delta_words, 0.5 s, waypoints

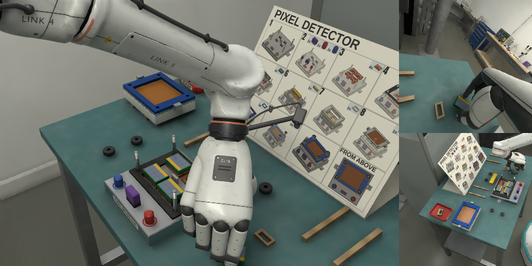R 46 588 470, 0 100 0, -17 0 -99, 23, tips 21 36 177, 22 98 178, 9 62 105, -14 57 93, -30 56 84. Base. Camera 611, -1 59 81, 100 2 0

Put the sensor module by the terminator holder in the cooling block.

R left 1 down 1 away 1 close 1t500501500i499499500m500500500r500500500l500500499 B500500500
